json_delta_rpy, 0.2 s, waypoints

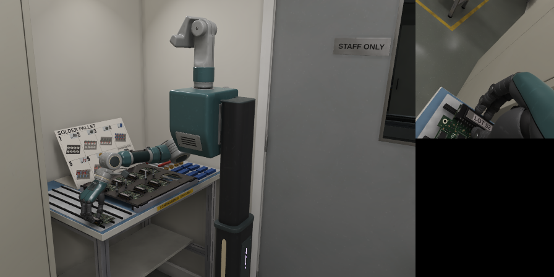R 372 250 29, 0 0 -100, -2 100 0, 16, tips 15 32 124, 24 62 125, 6 62 126, -10 40 61, -21 40 56. Base. Camera -653 1017 669, 54 -80 -26, -83 -56 2

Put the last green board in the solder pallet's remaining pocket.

{"arm": {"position": {"x": 3.8, "y": -33.0, "z": 34.7}, "rotation": {"roll": 0.1, "pitch": -0.1, "yaw": 0.5}, "grip": 0.02, "thumb": {"thumb_x": 1.7, "thumb_y": 18.3, "thumb_z": -5.7}, "index": {"index_x": -1.0, "index_y": -8.3, "index_z": -2.8}, "middle": {"middle_x": -0.9, "middle_y": -10.0, "middle_z": -4.1}, "ring": {"ring_x": 0.0, "ring_y": 0.9, "ring_z": -3.8}, "little": {"little_x": -0.1, "little_y": 0.1, "little_z": -2.7}}, "base": {"forward": 1.0, "left": -0.3, "turn_left": 0.0}}
